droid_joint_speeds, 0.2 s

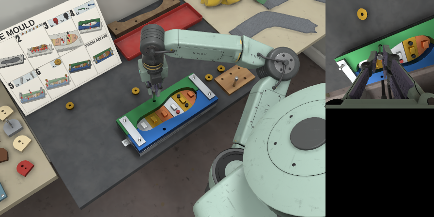R joints 67 111 -72 114 -64 97 75, 631 -33 130, 1 -1 -100, -39 -92 0, 11. Torso joints 580. Base. Camera 143 312 1038, 39 -31 -87, -60 -80 2

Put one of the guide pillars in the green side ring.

[0.00, -0.04, -0.04, 0.05, -0.05, -0.03, -0.03, 1.00, 0.000, 0.000, 0.000, 0.00]
